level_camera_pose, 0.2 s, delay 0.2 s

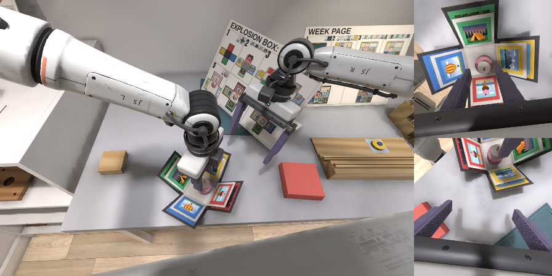R 125 448 305, -22 96 -19, -66 0 75, 128. L -11 480 211, 0 100 0, 45 0 89, 50. Base. Head -10 54. Camera 563, 0 81 59, 100 0 0
R531612326478596481434500575128 L497620303500600500545500589050 B500500500 E500500

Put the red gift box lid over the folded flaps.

R560617316489599497477500597128 L498620303500600500545500589050
